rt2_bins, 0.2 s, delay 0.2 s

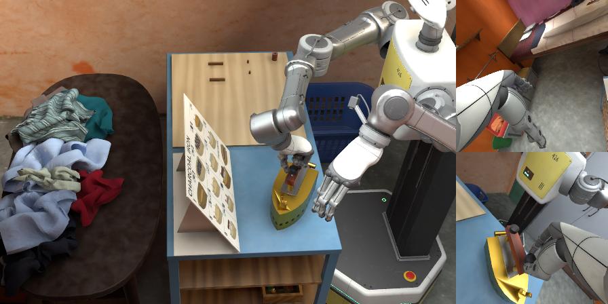R 472 258 190, 0 0 -100, -96 -27 0, 11, tips 16 33 134, 17 71 135, 7 48 68, -11 46 60. L 460 603 467, 0 0 -100, -77 -64 0, 104, tips 9 10 133, 25 -112 135, 7 -113 135, -11 -113 131. Base. Camera 797 1433 1446, -8 -70 -71, -100 8 3

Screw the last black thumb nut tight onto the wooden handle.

0 128 128 124 128 128 128 255 128 128 128 128 128 128 128 128 128 128 128 128 128 128 128 128 128 128 0 128 128 128 128 128 128 128 128 128 128 128 128 128 128 128
